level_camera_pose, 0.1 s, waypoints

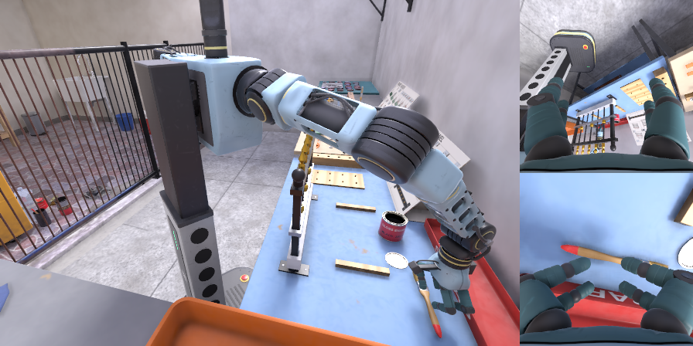R 415 579 401, 0 100 0, -2 0 100, 34, tips 19 -26 112, 19 25 112, -19 24 111, -19 -24 111. L -115 314 1281, 21 93 -31, 82 0 57, 112, tips 18 66 131, 19 -66 131, -19 -66 131, -19 66 131. Base. Camera 618, -1 47 88, 100 3 0
R604645350500600500498500600034t500500500i500500500m500500500r500500500 L471578570521593469582500557112t500500500i500500500m500500500r500500500 B500500500

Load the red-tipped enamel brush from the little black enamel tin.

R605645354501600500441500581033t500501499i500499499m500499499r500501499 B500499500
